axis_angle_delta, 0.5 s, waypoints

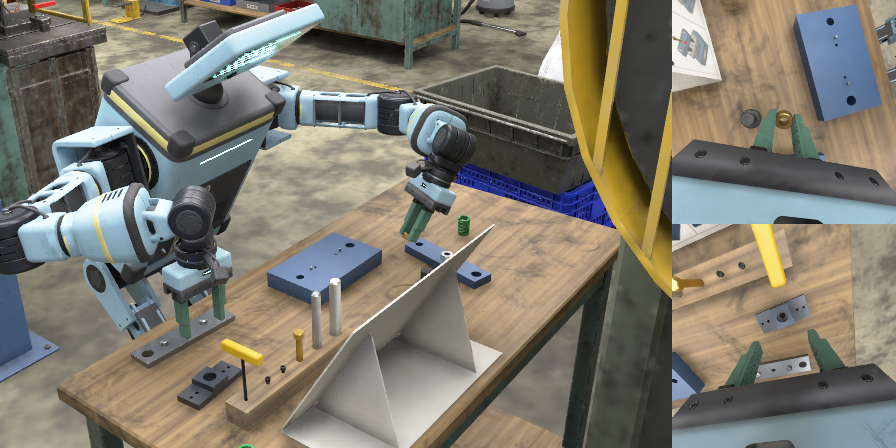R 463 -408 143, 0 0 -100, -13 -99 0, 64. L 575 109 119, -24 -41 -88, -87 50 0, 22. Base. Camera 1330 -1248 940, -51 73 -46, 82 57 -1

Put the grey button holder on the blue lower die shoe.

right position: 0.2 0.1 -5.0; rotation: 0.01 0.00 1.00 6.0; gripper: 6.1
left position: 0.0 0.0 0.0; gripper: 0.0
base: 0.0 0.0 0.0
